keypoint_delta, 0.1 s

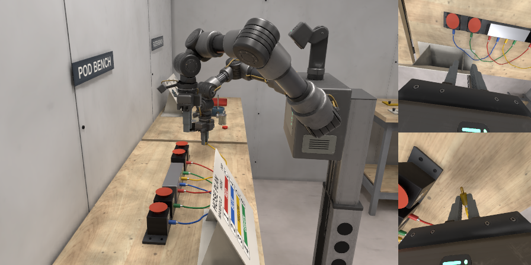R 33 645 1701, 0 100 0, 63 0 77, 13. L -38 357 1089, 0 100 0, 16 0 99, 28. Base. Camera 733, 0 33 94, 100 0 0

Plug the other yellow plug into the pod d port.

R492500486509499509488499492 L500500500 B500500500
